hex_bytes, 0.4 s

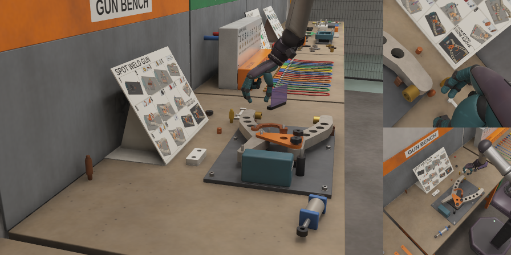R 225 395 1473, 0 100 0, -100 0 0, 41, tips 15 19 124, 24 75 125, 7 75 126, -10 40 66, -21 39 59. Base. Camera 487, 0 32 95, 100 1 0

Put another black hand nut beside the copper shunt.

6737FF9467FD80466C92F800800800800800800800800800800800800800800800800800800
